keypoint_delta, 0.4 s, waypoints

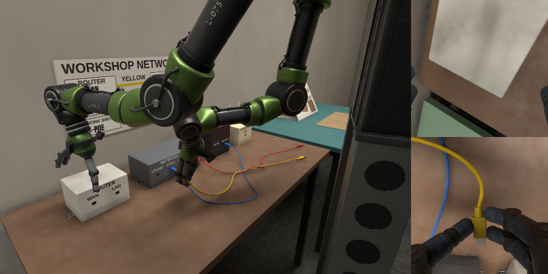R -62 421 722, -17 98 4, -45 -4 -89, 10, tips 0 -14 145, 12 13 146, -12 13 146. L -383 365 655, -30 94 15, 84 34 -42, 126, tips 0 75 145, 12 -74 147, -12 -74 147. Base. Camera 514, 0 35 94, 100 0 0

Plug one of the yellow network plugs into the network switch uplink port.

R436526541530501499532505521t500509496i500492497m500492497 L500500500 B500500500
